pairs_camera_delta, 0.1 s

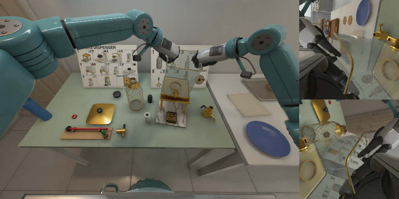R 225 -156 505, 8 5 100, -98 -18 9, 0, tips 15 40 124, 21 52 125, 4 53 125. L 84 -184 519, 9 5 99, -98 -18 10, 0, tips 15 -40 124, 21 -52 126, 2 -53 125. Base. Head 0 50. Camera 1369, 0 -64 -77

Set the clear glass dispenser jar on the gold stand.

R: position x=+0 y=+1 z=+2 rotation rx=+0.5 ry=-0.3 rz=-0.4 grip=+1 thumb thumb_x=+3 thumb_y=+36 thumb_z=-20 index index_x=-3 index_y=-27 index_z=-15 middle middle_x=+1 middle_y=-14 middle_z=-8 | L: position x=+0 y=+3 z=+0 rotation rx=+0.5 ry=-0.3 rz=-0.4 thumb thumb_x=+4 thumb_y=-37 thumb_z=-21 index index_x=-2 index_y=+27 index_z=-15 middle middle_x=+3 middle_y=+13 middle_z=-8 | base forward=+0 left=+0 turn_left=+0.0
